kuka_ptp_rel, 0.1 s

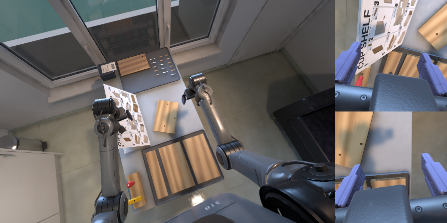R joints 10 1 8 80 -2 -90 -5, 489 -304 234, 0 0 -100, 0 -100 0, 94. L joints 13 -3 -15 92 1 -105 15, 487 122 331, 0 0 -100, 0 -100 0, 94. Torso joints 756. Base. Camera 209 -21 1061, 30 -13 -94, -40 -92 0

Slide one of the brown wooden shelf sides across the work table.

R: PTP_REL {A1 0.08, A2 0.03, A3 0.02, A4 -0.06, A5 -0.01, A6 0.00, A7 -0.02}
L: PTP_REL {A1 0.08, A2 -0.04, A3 -0.01, A4 -0.08, A5 0.01, A6 0.03, A7 0.01}
SET_base({forward -1.3, left -17.2, turn_left 1.88})
